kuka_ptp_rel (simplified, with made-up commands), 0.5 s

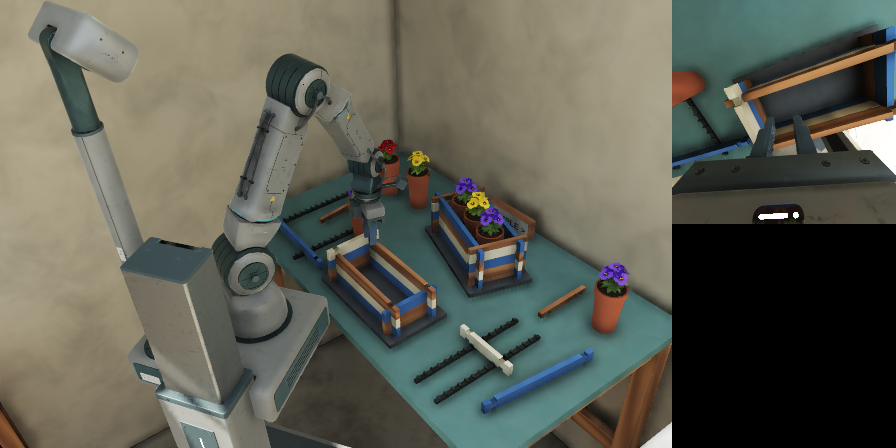R joints 39 23 20 128 -14 32 40, 414 -144 943, 0 1 -100, -76 -65 0, 24. Torso joints 560. Base. Camera -766 -626 1913, 73 36 -59, 38 -92 -9

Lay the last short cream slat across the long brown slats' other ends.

PTP_REL {A1 10.62, A2 0.41, A3 -6.78, A4 -1.87, A5 4.69, A6 0.30, A7 -0.10}
